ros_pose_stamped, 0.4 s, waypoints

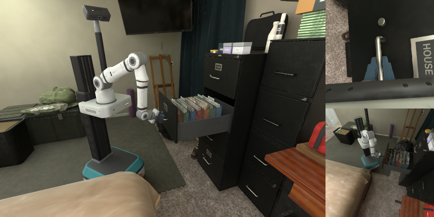R 488 180 108, 27 87 -42, 32 33 89, 11. Camera 1042 -816 655, -45 81 -38, 88 47 -3
pose: {position: {x: 0.4876, y: 0.1801, z: 0.1081}, orientation: {x: 0.215, y: 0.815, z: 0.538, w: 0.025}}
gripper: {position: 0.0109}

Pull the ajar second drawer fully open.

pose: {position: {x: 0.4878, y: 0.1802, z: 0.1079}, orientation: {x: 0.217, y: 0.816, z: 0.535, w: 0.023}}
gripper: {position: 0.0248}
